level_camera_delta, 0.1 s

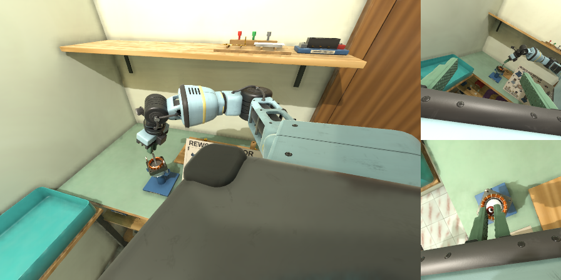R -234 407 451, -34 92 17, 44 0 90, 12. L -373 163 -278, -17 7 98, 96 -21 18, 110. Base. Head -61 39. Camera 633, 0 63 78, 100 0 0

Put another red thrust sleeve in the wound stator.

R501506500500500500494 L500500500 B500500500
